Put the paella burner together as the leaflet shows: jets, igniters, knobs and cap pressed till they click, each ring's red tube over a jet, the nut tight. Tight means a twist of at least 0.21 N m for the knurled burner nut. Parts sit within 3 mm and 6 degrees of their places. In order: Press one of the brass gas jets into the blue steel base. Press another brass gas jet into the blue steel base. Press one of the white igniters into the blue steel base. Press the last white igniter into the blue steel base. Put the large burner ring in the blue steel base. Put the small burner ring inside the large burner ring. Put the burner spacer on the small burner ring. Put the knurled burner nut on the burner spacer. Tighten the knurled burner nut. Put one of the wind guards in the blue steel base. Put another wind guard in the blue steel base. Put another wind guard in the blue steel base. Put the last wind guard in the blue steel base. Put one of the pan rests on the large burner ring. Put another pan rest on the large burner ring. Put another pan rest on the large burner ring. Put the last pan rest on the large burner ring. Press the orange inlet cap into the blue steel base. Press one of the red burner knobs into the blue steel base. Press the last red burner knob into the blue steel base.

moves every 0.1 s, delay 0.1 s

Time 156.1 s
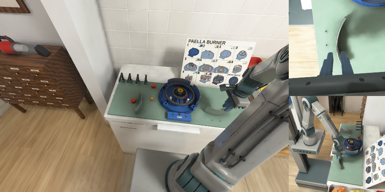C551 R609643342500600501505499600016e569526290

R500522500
R500521499
R500515499
R500509500
R500504500
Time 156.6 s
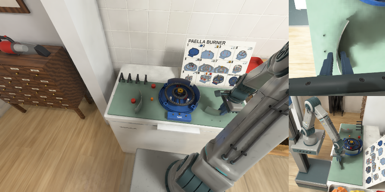C551 R609652342499600500505500600016e572529294

hold
hold
R500500500500500500484
hold
hold
hold
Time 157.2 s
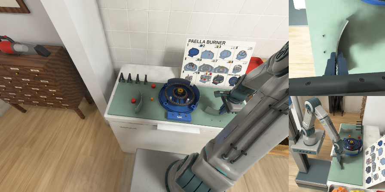C551 R609653342500600501505499600003e573529294

hold
hold
R500482500
R498463500
R486452500500501500500
R472453501500502500500
